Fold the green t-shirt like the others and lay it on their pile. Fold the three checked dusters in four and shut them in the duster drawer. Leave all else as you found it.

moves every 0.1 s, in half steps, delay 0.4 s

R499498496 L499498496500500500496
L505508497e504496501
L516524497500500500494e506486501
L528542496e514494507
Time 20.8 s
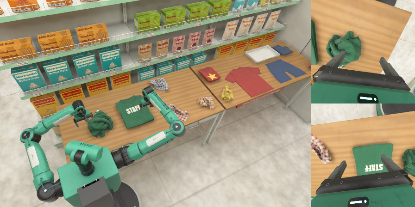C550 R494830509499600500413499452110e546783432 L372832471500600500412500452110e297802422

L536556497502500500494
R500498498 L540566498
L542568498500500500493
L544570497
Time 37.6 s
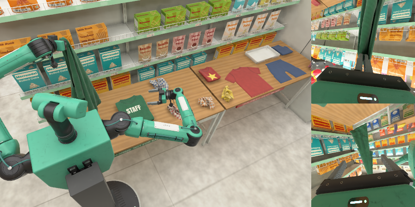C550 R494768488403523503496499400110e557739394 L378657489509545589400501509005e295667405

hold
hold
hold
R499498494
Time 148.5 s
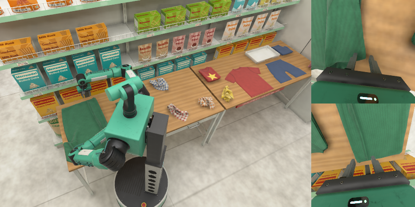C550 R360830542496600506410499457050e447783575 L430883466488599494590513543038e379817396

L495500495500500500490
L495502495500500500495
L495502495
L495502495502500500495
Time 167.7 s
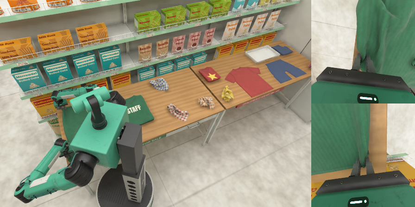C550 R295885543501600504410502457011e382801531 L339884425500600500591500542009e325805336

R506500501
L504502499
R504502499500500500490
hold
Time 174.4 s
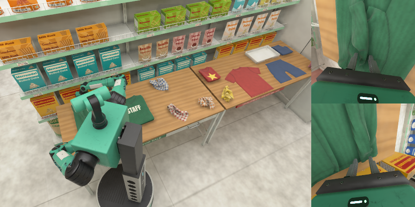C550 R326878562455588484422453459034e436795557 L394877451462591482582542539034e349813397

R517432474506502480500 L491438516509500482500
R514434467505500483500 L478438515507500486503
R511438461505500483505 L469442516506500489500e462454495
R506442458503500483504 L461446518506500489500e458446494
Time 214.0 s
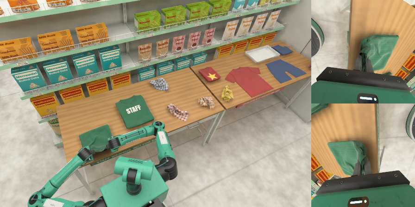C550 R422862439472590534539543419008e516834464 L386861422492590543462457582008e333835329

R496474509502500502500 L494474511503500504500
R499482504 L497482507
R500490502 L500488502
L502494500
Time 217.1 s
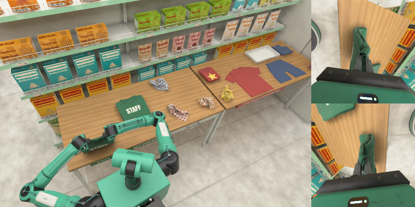C550 R420827444471588537538546420008e514804466 L384827427490588546463454580008e332806334

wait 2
R504484497 L504480497
R504468497e495466507 L504462497
R503450495498500498500e494442511 L503446495500500498500
R505438495e496426511 L505438495498498498500
R507430493498502498500e498422511 L505430493
R509430492e500420508 L506430491498500500500
R508432490496500499500e501424506 L506430491498500498500
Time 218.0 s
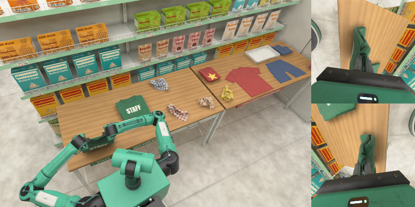C550 R420824444471588537538546420008e514801467 L384823427490588546463454580008e332804335

R507432486e504422501 L506430491498500498500
R511434482496500499500e504422497 L509432482496500499500
R513436475495500497500e503426495 L513436471495500497500e497450505
R515444473495500497500e505432493 L515444471495500497500e493440493
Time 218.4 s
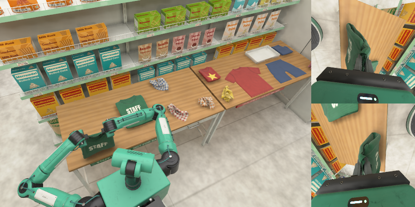C550 R421810443472589536538544419008e513784469 L385810425490589545462455581008e331797339

R513452471496500499500e501450494 L513454473e492440491
R510464478 L510466480498500498500e496452493
R507476484498500498500 L510476488e497468495
R504486491 L505488495e500484500
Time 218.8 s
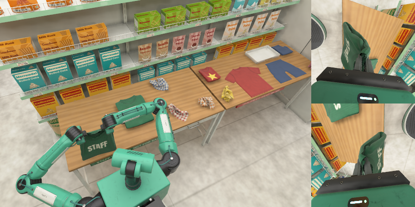C550 R423797439473591533539541418008e514767469 L386795422492590542461459582008e331788342

L504494497
hold
hold
hold
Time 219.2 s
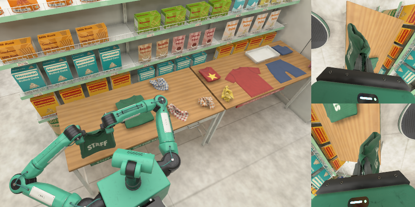C550 R425789435474592531539539417008e514759467 L388788418493591540461460583008e330778340

hold
L502498498
hold
B502496500
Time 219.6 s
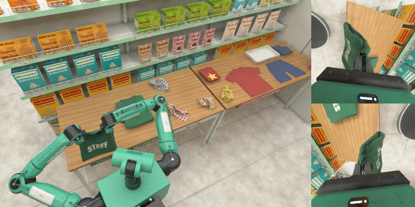C550 R425788434475592530540538417008e513759467 L388788417493591540461461583008e330777340

B505489501
L505498503498500500500 B509481502
B513474502
B517467502
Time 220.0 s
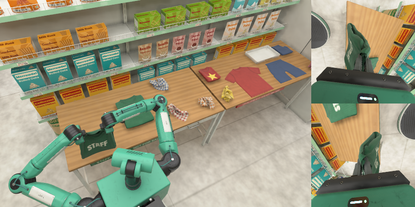C550 R425788434475592530540538417008e513759467 L388788417493591540461461583008e330777339

B520461502
B523455503
B525451504
B527446504
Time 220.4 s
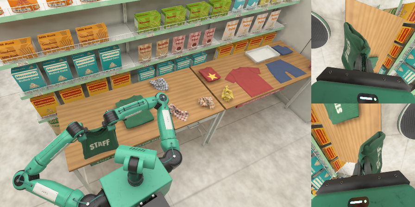C550 R428788440475592530540538417008e518759475 L392788424493592539460461583008e334777346

B529442503
B531439504
B532438504
B532437504
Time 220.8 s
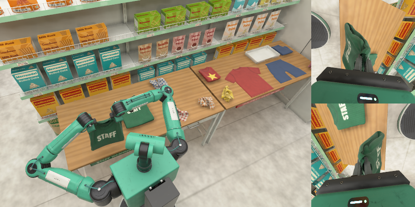C550 R437788456474592530541538417008e527759493 L401788438493592539460461583008e345777363

B532436504
B532436505
B531439504
B530441504
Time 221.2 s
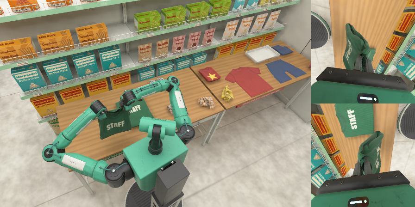C550 R450788479474592530541538418008e540759518 L414788462492592539459461582008e360777386

B528444504
B526449504
B523454503
B521459502
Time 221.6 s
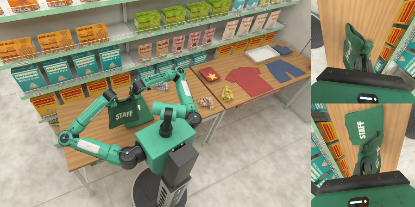C550 R466788508474592529543538418008e553759544 L430788490492592539458461582008e375777410

B518465502
B514472502
B510479502
B507486501
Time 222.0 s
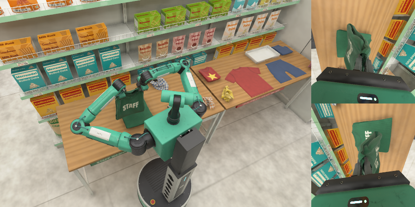C550 R477788529473592529543538418008e564759567 L442788511491592539457461582008e387777430

hold
hold
hold
hold
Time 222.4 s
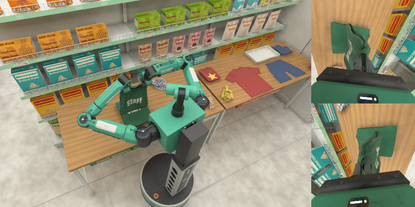C550 R484788542473592529544538419008e570758579 L448788523491592539456461581008e394777442

hold
L504498501
hold
hold
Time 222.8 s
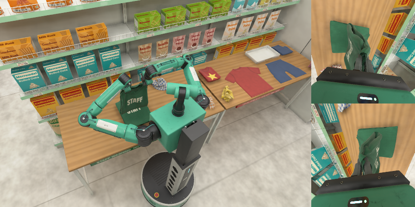C550 R484788542473592529544538419008e571758581 L448788524491592539456461581008e394777443

hold
hold
hold
hold
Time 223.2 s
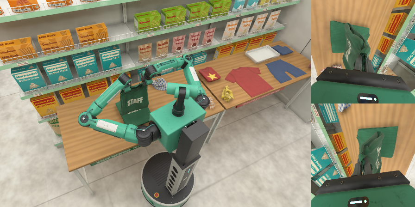C550 R484788543473592529544538419008e571759581 L448788524491592539456461581008e394777443

hold
hold
hold
hold
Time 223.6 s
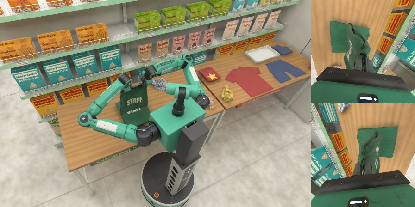C550 R484788542473592529544538419008e571759581 L448788524491592539456461581008e394777443

hold
hold
R510500488e506484499 L508498490
R517500474500502500500e509468494 L514498479500502500500
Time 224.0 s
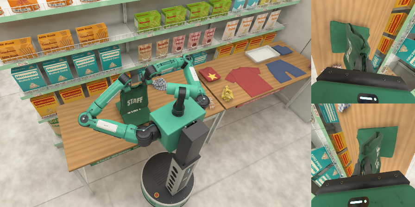C550 R484788542473592529544538419008e571759581 L448788524491592539456461581008e394777443

R527502460500504500500e505474495 L524500465500504500500e495488483
R531506453498504500500e497490496 L528504458498504500500e493476475
R533510451498504498500e491496498 L530506455498504498500e493482477
R531514451498504498500e487498496 L530512455498504498500e496498480
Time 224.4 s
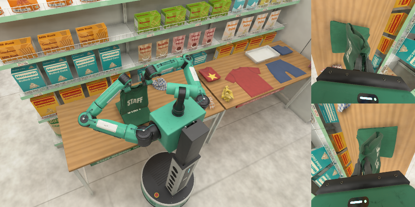C550 R484788542473592529544538419008e571757580 L449788523491592539456461581008e394777443

R529516449496502499500 L528516456498504498500
R529516449496502499500 L527518454496504499500
R527522452496502499500 L528522456495502497500
R526530456493500497500 L529528460493500497500
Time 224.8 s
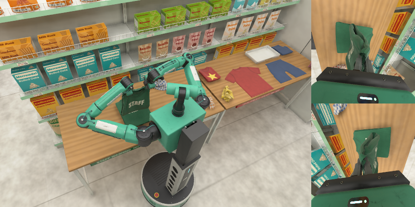C550 R490790532474592529542538417008e571753579 L454789515492592538459462583008e393774438

R517540472491500496500 L519540472491500496500
R506544491491500494500 L508546488489500494500
R495544513489500494500 L496544511489500494500
R487540529489500494500 L487540527489500496500
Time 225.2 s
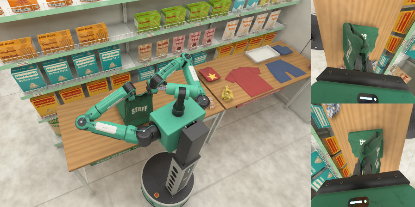C550 R496794522475593527540535416008e567753578 L459793506494593537460464584008e392775435

R486538533489500496500 L484538534489500496500
R487536535489500496500 L485536536491500496500
R487536535489500496500 L487534535491500494500
R485536538491500496500 L485534536491500494500
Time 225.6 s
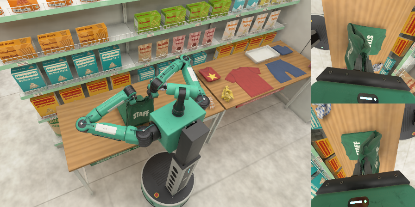C550 R497803520479596520542528413008e566760580 L461803503498595530459472587008e392780434

R483534538491500496500 L483532538489500496500
R483528538489500496500 L483530538491500496500
R483526538489500496500 L483530538491500496500
R481528538491500496500 L483530538489500496500
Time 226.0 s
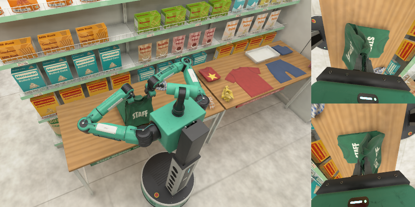C550 R493812527482598512542519411008e571768582 L457811511501598522458481589008e393785437

R481528538491500496500e504518501 L483528538489500496500
R482528540489500496500 L483530536491498496500
R484530540489500496500 L483530538491498496500
R483532538491500496500 L482530540491500496500
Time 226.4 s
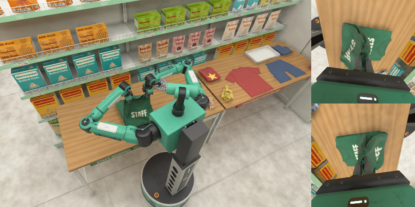C550 R489819536486599504543510410008e574775583 L453819519505599514458489590008e394789441

R481532538491500496500e493536497 L481530538489500494500
R481534538491500496500e489538496 L481532536489500494500
R483536536491500494500 L483534536491500496500e515508532
R484534534491500496500 L484534534491500496500
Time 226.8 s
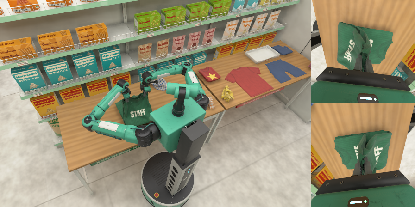C550 R485825544489599498543503410008e575779583 L449825527508599508457496590008e397792447

R484534532489500496500 L484532534491500496500
R484536532489500496500 L484536534491500496500
R482536534491500496500 L484536534491500496500
R482536534491500496500 L484538534491500496500
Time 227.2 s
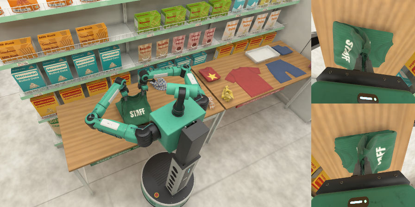C550 R480834554494599489543493410008e574786583 L444833537513599498457507590008e400794454

R484538532491500496500 L484538532491500496500
R486540531491502496500 L484540532491500496500
R486540531491502496500 L486540531491500498500
R485540529491500496500 L486538531491500498500
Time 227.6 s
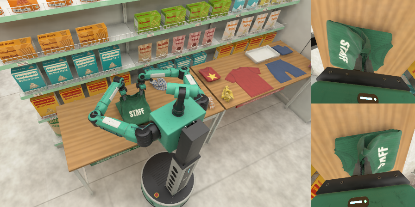C550 R476842561497598482543485411008e571791582 L441841544516598491458515590008e404797460

R487542525491500498500 L485538529491500496500
R487544525491500498500 L487540527491500496500
R487546525493500495500 L489544525491500496500
R489544527493500495500 L489544525491500498500
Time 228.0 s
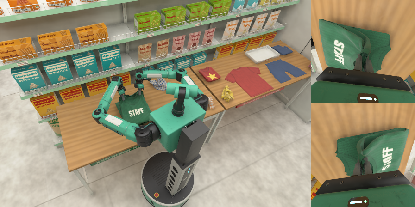C550 R473851568500597474542476412008e566796580 L437850552519597484459523588008e409799468

R490540522493500497500 L490542520491500498500
R493534518493500497500 L491536516493500497500
R496524513 L494526511496500499500
R497516507498500498500 L497516507
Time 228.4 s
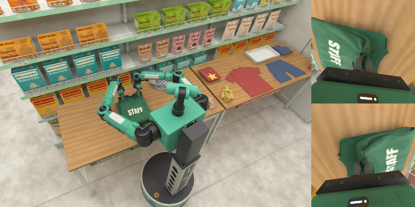C550 R470860575503595468541469414008e560801576 L434859558523595477460530586008e416802477

R499506504 L500506502
R500500500
hold
hold
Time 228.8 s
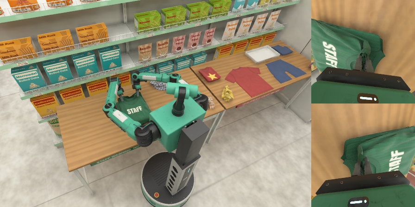C550 R468868579506593463541464416008e554804573 L431868563525593472460536585008e425804485

hold
L502498498498500498500
hold
hold
